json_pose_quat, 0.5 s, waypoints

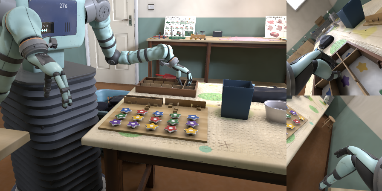R 419 -196 171, 0 0 -100, 100 0 0, 81, tips 13 -10 103, 18 89 104, 3 89 105. L 373 527 30, 15 -4 -99, -91 -40 -12, 12, tips 13 -28 104, 18 -52 106, 4 -52 105. Base. Camera 936 -476 364, -61 73 -32, 77 64 0
{"right": {"position": [0.419, -0.196, 0.171], "rotation": [0.000, -0.707, -0.707, 0.001], "gripper": 0.081, "thumb": [0.013, -0.010, 0.103], "index": [0.018, 0.089, 0.104], "middle": [0.003, 0.089, 0.105]}, "left": {"position": [0.373, 0.527, 0.030], "rotation": [0.022, -0.834, 0.547, -0.073], "gripper": 0.012, "thumb": [0.013, -0.028, 0.104], "index": [0.018, -0.052, 0.106], "middle": [0.004, -0.052, 0.105]}, "base": [0.000, 0.000, 0.000]}

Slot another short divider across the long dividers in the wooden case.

{"right": {"position": [0.419, -0.197, 0.171]}, "left": {"position": [0.373, 0.527, 0.051], "gripper": 0.011}}
